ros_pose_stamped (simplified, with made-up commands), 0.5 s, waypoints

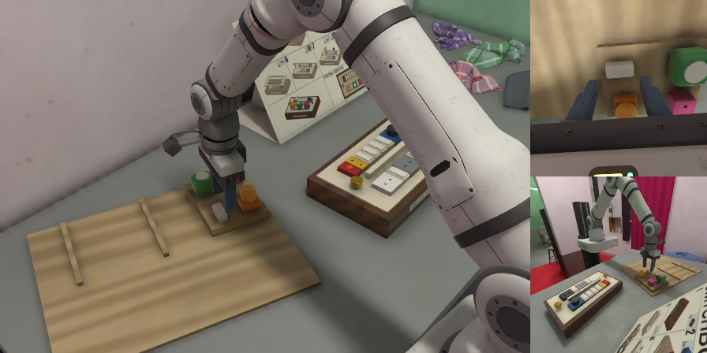R 645 -21 76, 0 0 -100, 96 -26 0, 52. Base. Camera -36 465 788, 59 -51 -62, -66 -75 -1
pose: {position: {x: 0.6452, y: -0.0212, z: 0.0761}, orientation: {x: 0.795, y: 0.607, z: -0.002, w: 0.000}}
gripper: {position: 0.0522}
base: {forward: 0.0000, left: 0.0000, turn_left: 0.000}

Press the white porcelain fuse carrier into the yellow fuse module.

pose: {position: {x: 0.6472, y: -0.0139, z: 0.0651}, orientation: {x: 0.795, y: 0.607, z: 0.003, w: -0.001}}
base: {forward: -0.0002, left: 0.0000, turn_left: 0.000}
